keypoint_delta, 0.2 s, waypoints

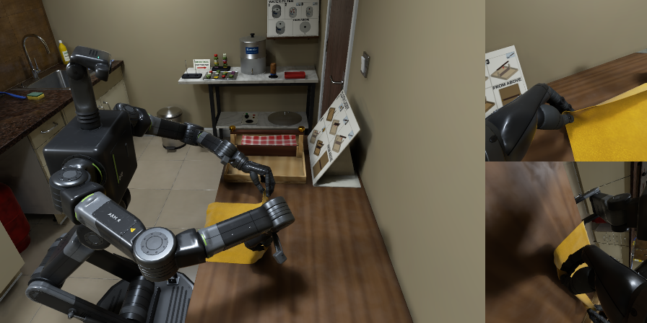R 37 765 723, 35 81 47, -93 35 9, 0, tips 15 44 122, 23 54 124, 6 54 124, -10 43 56, -22 42 51. L 58 766 979, 28 85 -45, -93 35 9, 0, tips 15 -39 126, 24 -50 125, 6 -51 127, -10 -43 56, -22 -42 51. Base. Camera 833, -2 54 84, 100 4 0

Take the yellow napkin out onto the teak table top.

R486488501501498500501498500t501507498i499497499m499496499r500499500l501499501 L486489502501498498501498498t501481494i497509496m500510494r500500500l500500500 B500500500
